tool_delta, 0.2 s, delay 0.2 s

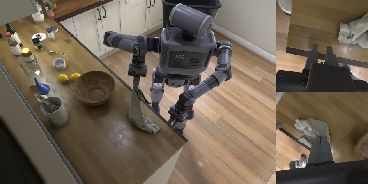R 10 895 755, -8 93 -36, -100 -6 6, 3. L 225 1103 636, -26 94 -24, -69 0 73, 20. Camera 1193, 2 78 62, 100 -2 0

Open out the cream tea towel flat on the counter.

R500502502500500500502 L500499500500500500500
